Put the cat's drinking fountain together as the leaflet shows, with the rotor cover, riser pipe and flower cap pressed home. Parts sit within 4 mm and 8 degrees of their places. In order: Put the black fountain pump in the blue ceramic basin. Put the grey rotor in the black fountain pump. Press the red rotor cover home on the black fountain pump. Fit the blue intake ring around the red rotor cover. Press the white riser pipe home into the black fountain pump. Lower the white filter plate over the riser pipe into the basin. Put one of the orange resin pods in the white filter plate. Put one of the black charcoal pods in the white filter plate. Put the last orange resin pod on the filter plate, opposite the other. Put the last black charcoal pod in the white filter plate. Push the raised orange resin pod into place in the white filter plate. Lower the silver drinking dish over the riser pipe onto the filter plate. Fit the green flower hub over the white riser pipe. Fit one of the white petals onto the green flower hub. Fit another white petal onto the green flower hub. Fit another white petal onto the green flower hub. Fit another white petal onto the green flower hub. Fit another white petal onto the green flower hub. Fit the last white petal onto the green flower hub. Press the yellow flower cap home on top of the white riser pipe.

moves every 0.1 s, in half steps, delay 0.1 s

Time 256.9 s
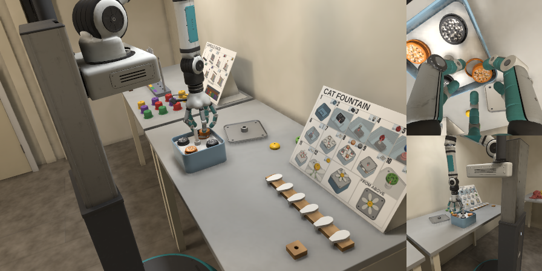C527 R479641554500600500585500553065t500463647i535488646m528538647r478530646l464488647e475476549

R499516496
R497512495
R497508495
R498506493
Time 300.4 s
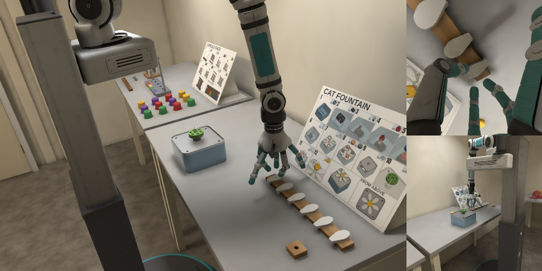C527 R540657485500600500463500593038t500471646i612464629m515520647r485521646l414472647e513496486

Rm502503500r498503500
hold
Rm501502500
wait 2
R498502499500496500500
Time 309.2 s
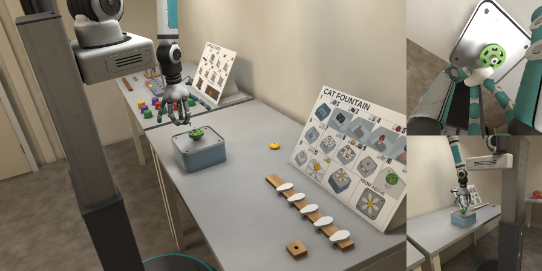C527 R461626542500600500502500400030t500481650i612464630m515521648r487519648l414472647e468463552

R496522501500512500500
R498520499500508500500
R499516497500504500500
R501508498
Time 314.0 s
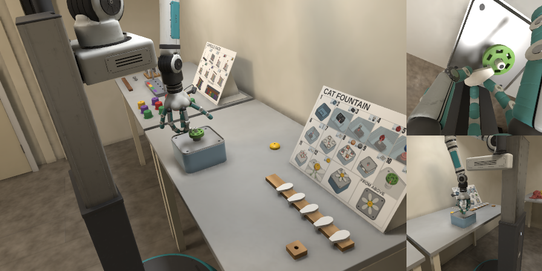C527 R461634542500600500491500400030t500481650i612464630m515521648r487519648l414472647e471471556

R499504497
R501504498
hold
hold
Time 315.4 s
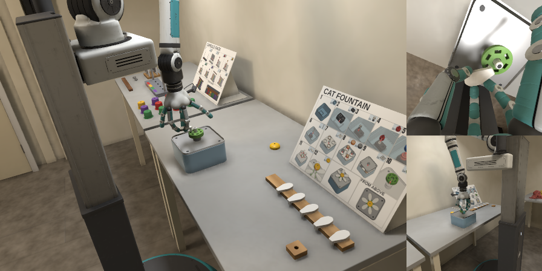C527 R461632543500600500491500400030t500481651i612464630m515522648r487519648l414472647e470469555

R500498494518502497500
R498498493522502497500
R498498493526502498500
R496498494526504498500
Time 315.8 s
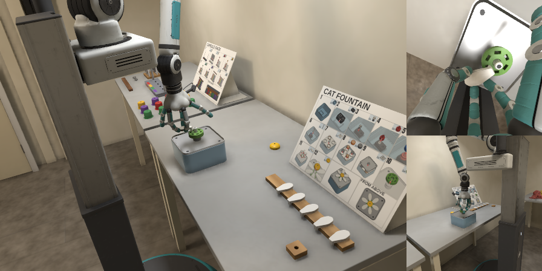C527 R461632542502599510490511401030t500481651i612464630m515522648r487519648l414472647e474471554

R497498495522504497500
R497500495
R497502495504500499500
hold
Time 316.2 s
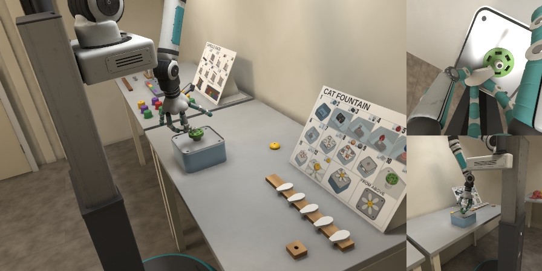C527 R461632542504597525489525404030t500481651i612464630m515522648r487519648l414472647e481475551

R499500497
hold
hold
R499500497
R499502497500502500500
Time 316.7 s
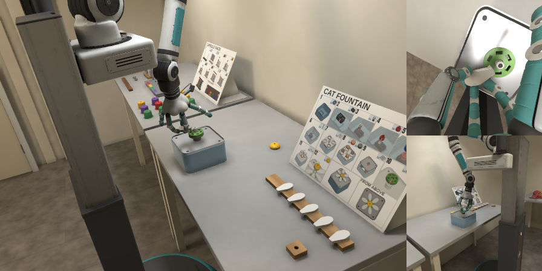C527 R460633542504597525489526404030t500481651i612464630m515522648r487519648l414472647e481476551

R497504497
hold
R497502495
R497502495
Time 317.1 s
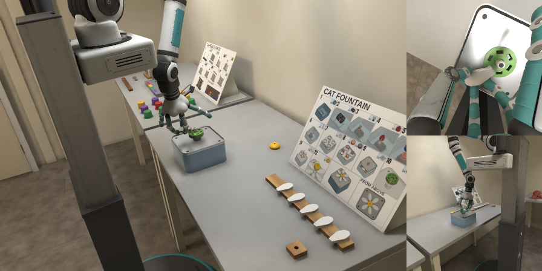C527 R460633542504597525488525404030t500481651i612464630m515522648r487519648l414472647e481477551

R497502495
R499502496
hold
hold
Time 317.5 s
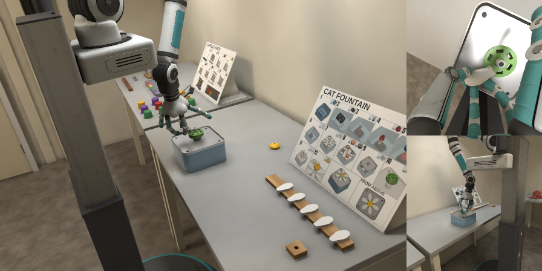C527 R460634541504597525488525404030t500481651i612464630m515522648r487519648l414472647e482478552

hold
R500500500492498506500
R501500503484494510500
R503498503479496512500
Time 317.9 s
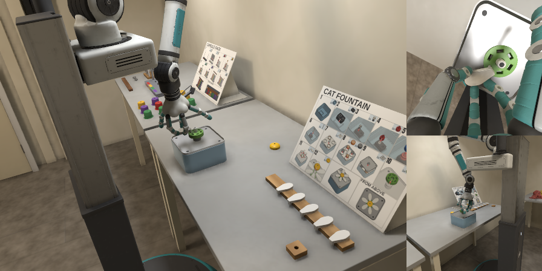C527 R460634542501598521489521403030t500481651i612464630m515522648r487519648l414472647e481477552

R503498503479498512500
R503500503480498510500
R501502503483500507500
R500502500491500503500
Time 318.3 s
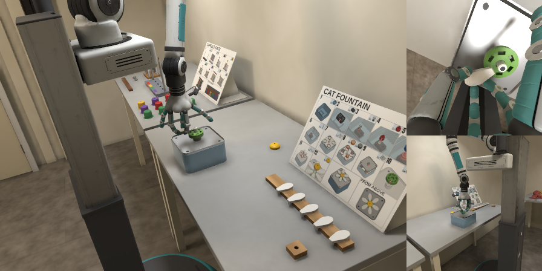C527 R461635543492600505489504401030t500481651i612464630m515522648r487519648l414472647e477472553

R501504498496500501500
hold
hold
hold
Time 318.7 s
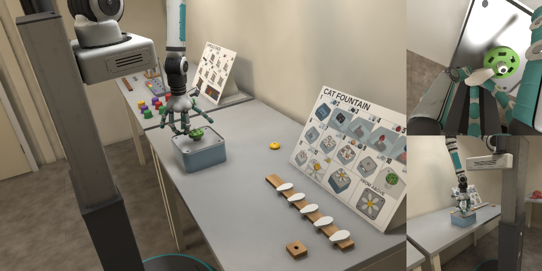C527 R461635543492600503489502401030t500481651i612464630m515522648r487519648l414472647e476473553

Rt500496500m502502500r498502500
hold
Rt500496500m502502500r498502500
Rt500496500m502503500r498502500
Rt500496500r498502500
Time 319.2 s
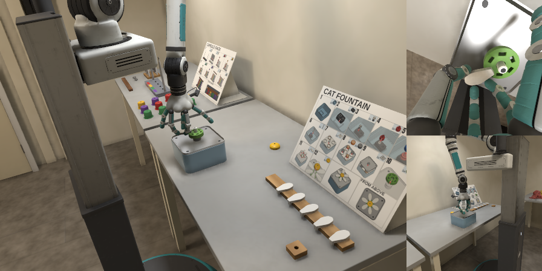C527 R461635543492600503489502401036t500477650i612464630m517523648r485521648l414472647e476473553

Rt500496500r498502500
Rt500496499m502502500r498502500
Rt500496499r498503500
Rt500496499
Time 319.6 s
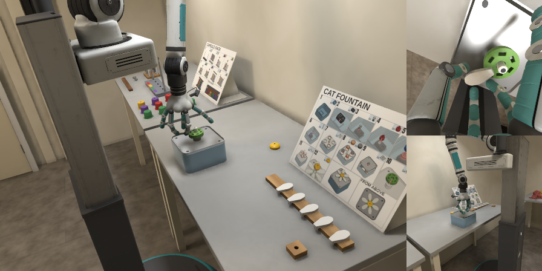C527 R461636543492600503489502401044t500471650i612464630m519526648r483523648l414472647e476473553

Rt500497499m500501499r499503500
Rt500498499r498502500
Rt500500498m500500499r498502499
R499496497t500502498
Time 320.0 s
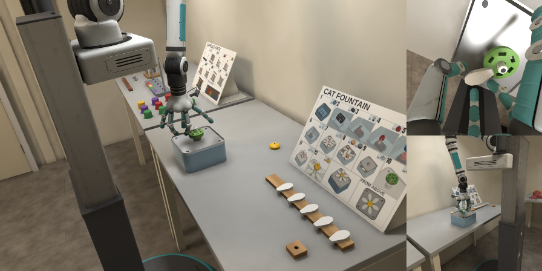C527 R461635543492600503489502401049t500468649i612464630m519527647r481526648l414472647e476473553

R499488497r500501499
R499478497r501500500
R499466497497500495500r501500500
R502460494495498488500
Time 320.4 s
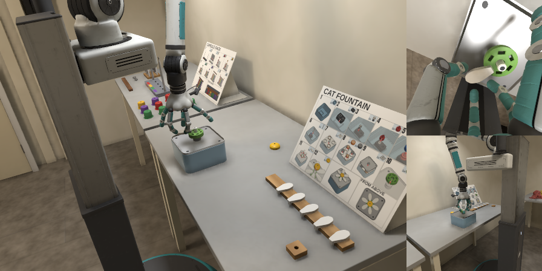C527 R461632543492600503489502401048t500470647i612464630m519527647r481527647l414472647e474468552

R512460483497484489500
R526464471499468491500
R536478465499458496500
R537492464499454497500
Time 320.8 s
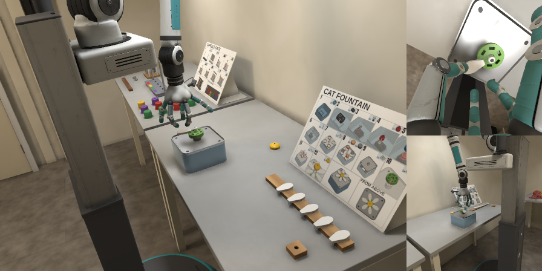C527 R465624539500600501505501400048t500470647i612464630m519527647r481527647l414472647e474460546

R535500463498452499500
R534500465500452500500
R534498465500452500500
R534498465500452500500
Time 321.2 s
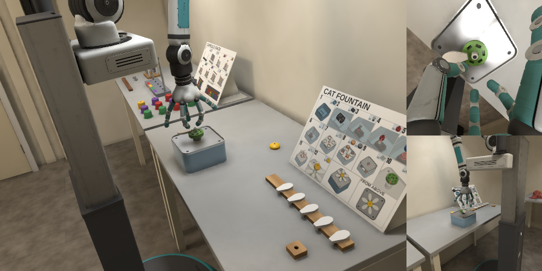C527 R473624531500600500540500408048t500470647i612464630m519527647r481527647l414472647e483460537

R534498465501452498500
R534498465501452498500
R534498465498454499500
R534500465498454499500
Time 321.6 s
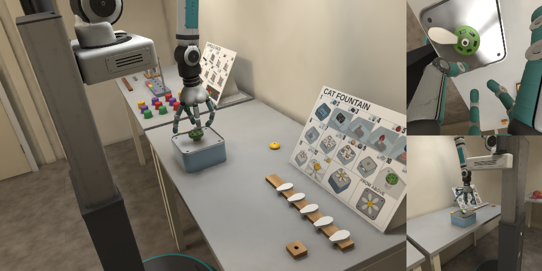C527 R481624524500600500570500429048t500470647i612464630m519527647r481527647l414472647e489460527

R536500465500452500500
R536498465500452500500
R535498463500452500500
R535498463500454500500
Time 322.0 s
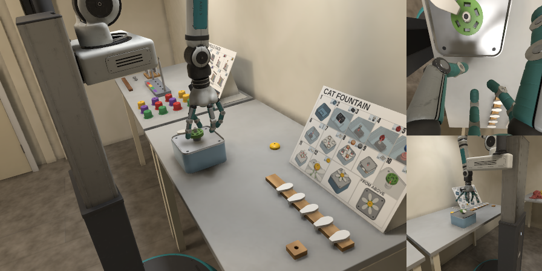C527 R488624518500600500589500454048t500470647i612464630m519527647r481527647l414472647e493460519

R534500465500454500500
R536500467501452498500
R536500467501452498500
R534500465498454499500
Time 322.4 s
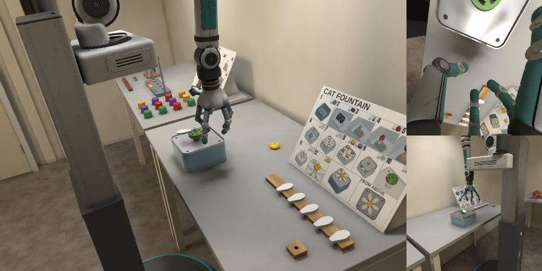C527 R497624509500600501600500493048t500470647i612464630m519527647r481527647l414472647e497460508

R536504465498454499500
R536510467500452500500
R536516467500452500500
R538518468500454500500
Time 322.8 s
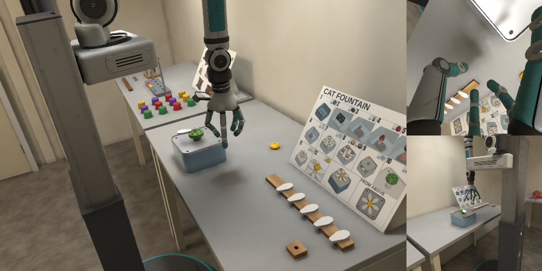C527 R504626503500600500597500524048t500470647i612464630m519527647r481527647l414472647e499461502

R538518468500454500500
R540516469500454500500
R540516469501454498500
R541516469501452498500
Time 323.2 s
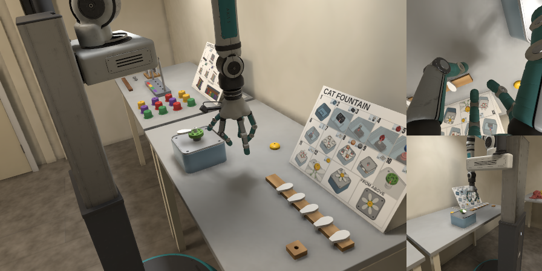C527 R513631495500600500580500560048t500470647i612464630m519527647r481527647l414472647e503467494

R541516469500452500500
R541516469502454501500
R540516469502454501500
R538516468502452501500
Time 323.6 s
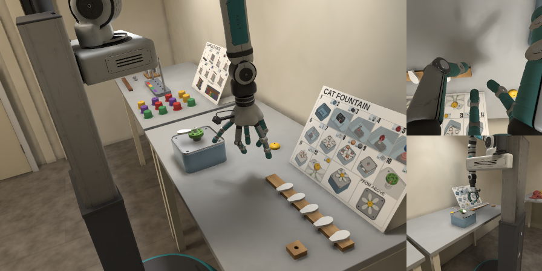C527 R522635489500600500554500584048t500470647i612464630m519527647r481527647l414472647e506472488

R538518468500452500500
R538518468500452500500
R537518470501452498500
R535518469501452498500
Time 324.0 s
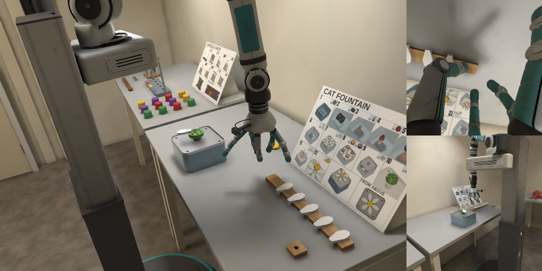C527 R531639482499600500521500598048t500470647i612464630m519527647r481527647l414472647e508478483

R535518469498452499500
R538518468498454499500
R534526473500460500500
R529534476501466498500
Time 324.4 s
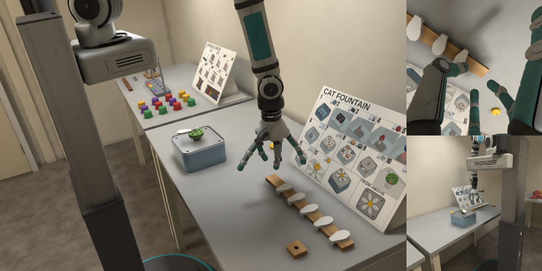C527 R539644475500600500485500599048t500470647i612464630m519527647r481527647l414472647e510485479

R525542481501472498500
R521544486500480500500
R516538490498486499500
R511528491499490497500
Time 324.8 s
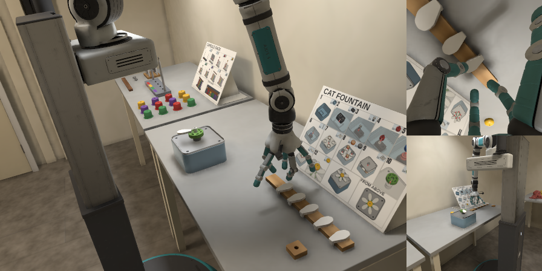C527 R545653471499600500467499594048t500470647i612464630m519527647r481527647l414472647e512495476

R504514495501494498500
hold
hold
hold
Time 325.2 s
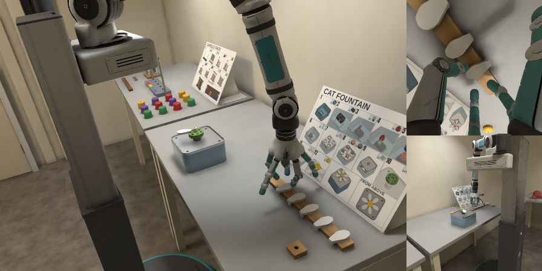C527 R546656470500600500463500593048t500470647i612464630m519527647r481527647l414472647e512497476

hold
R499498502
hold
R497496501
hold
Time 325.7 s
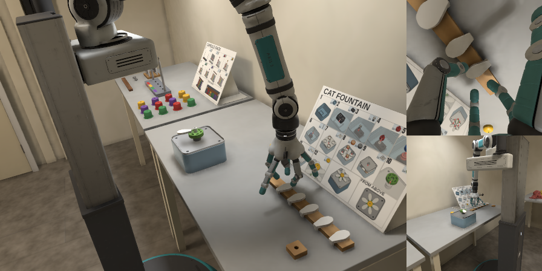C527 R546656471500600500463500593048t500470647i612464630m519527647r481527647l414472647e512497476

R497498501
hold
R498504499
R496512499
R496520499
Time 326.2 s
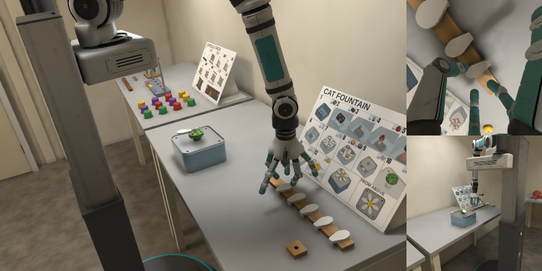C527 R546657471500600500463500593048t500470647i612464630m519527647r481527647l414472647e513498476

R496522499
R496520499
R498516499
R497512501
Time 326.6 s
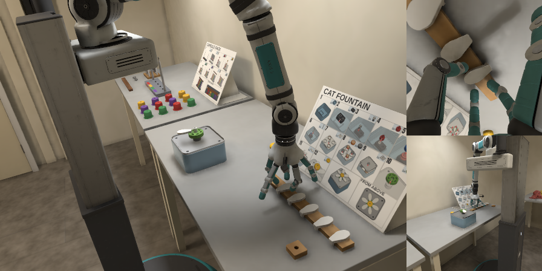C527 R546661471500600500463500593048t500470647i612464630m519527647r481527647l414472647e513502476

R498506499
R498502499
Rr500499499
Rr499499499
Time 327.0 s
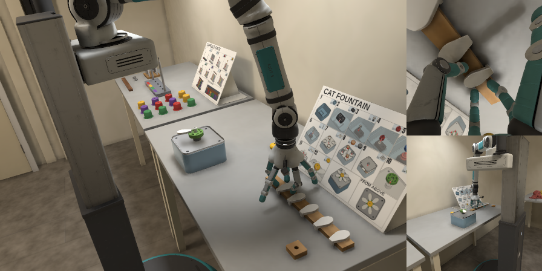C527 R546663471500600500463500593048t500470647i612464630m519527647r481527647l414472647e513504476

Rm499500500r499499499
Rt500499500m499500499
Rt500504501m498498501r502498501
hold
Rm499498501
Rr502498501
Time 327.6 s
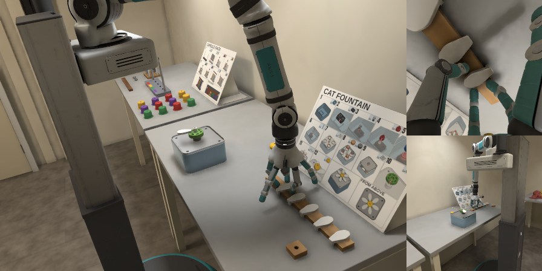C527 R546663470500600500463500593043t500473648i612464630m518525648r482524647l414472647e513504476

Rt500500501r502498500
Rt500499500m500501500r502498500
Rt500501500m499499500r502498501
Rr502498501
Rr501497500
Rt500501500r501497500
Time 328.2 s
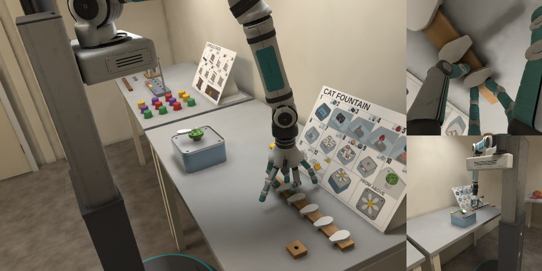C527 R546663471500600500463500593038t500474648i612464630m517524648r485521648l414472647e513504476

Rt500501500
hold
Rr500499501
hold
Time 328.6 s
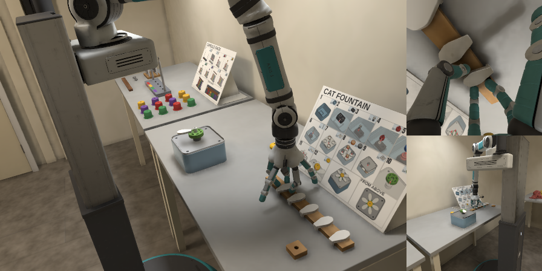C527 R546663471500600500463500593037t500474648i612464630m517524648r486520648l414472647e513504476

hold
hold
hold
hold
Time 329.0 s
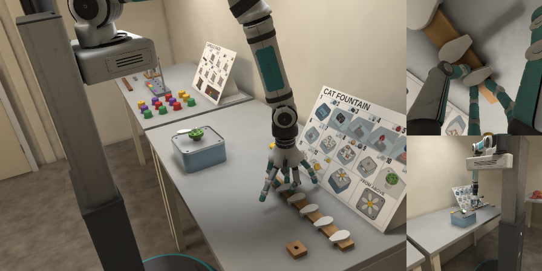C527 R546663471500600501463499593036t500475648i612464630m517524648r486519648l414472647e513504476

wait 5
R498502499
R498500499
hold
hold
hold
hold
R498500499
hold
hold
R498498499
hold
R498496499
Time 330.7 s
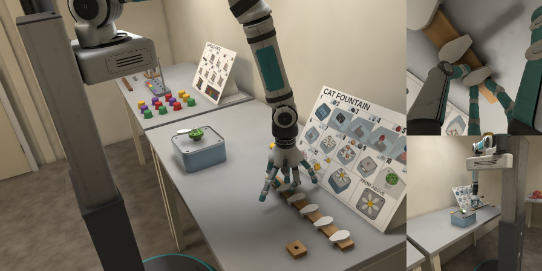C527 R546663471500600501463499593036t500475648i612464630m517524648r486519649l414472647e513503476

hold
hold
hold
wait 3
Rt500504501m499497501r504495498
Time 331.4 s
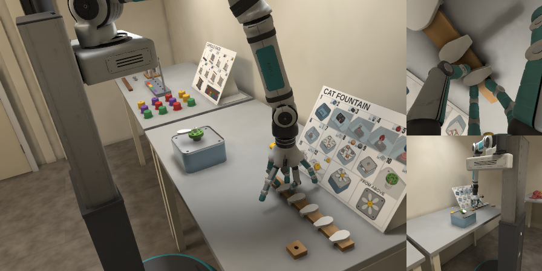C527 R546662471500600500463500593036t500475648i612464630m517524648r485519649l414472647e513503476

hold
Rt500504501
Rt500504500m497497500r503497498
Rt500505500m497497499r503496498
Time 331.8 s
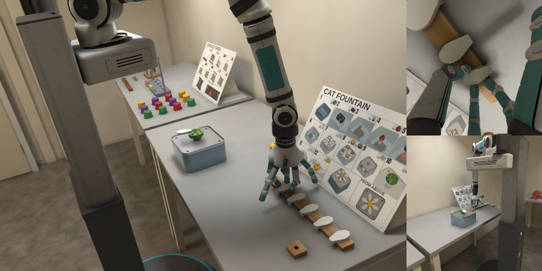C527 R546662471500600500463500593030t500477650i612464630m516521649r488517648l414472647e513503476

Rt500505500m497496499r503495498
Rt500507498m497495498r503494497
Rt500511496r502493497
Rt500513494r501493497
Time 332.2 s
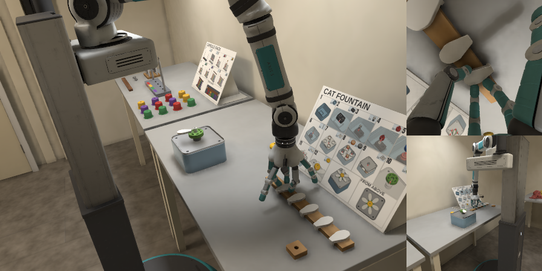C527 R546662470500600500463500593028t500479651i612464630m514519648r489517648l414472647e513503476

hold
hold
hold
R498498499
R498494499
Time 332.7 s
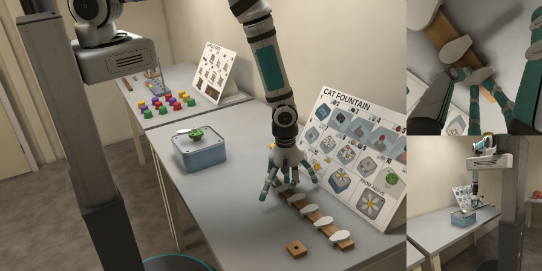C527 R546662470500600500463500593028t500481650i612464630m513521649r488518648l414472647e513503476

R498490499
R498486499
R498480499
R497474501
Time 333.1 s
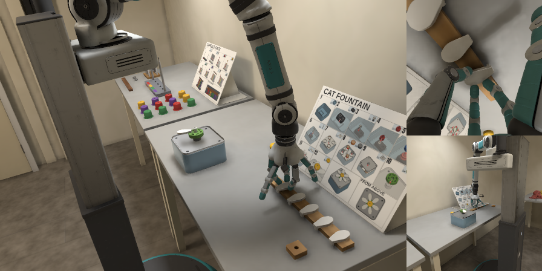C527 R546659470500600500463500593028t500481650i612464630m513521649r488518648l414472647e513500476

R497472501
R497476501
R498484499
hold
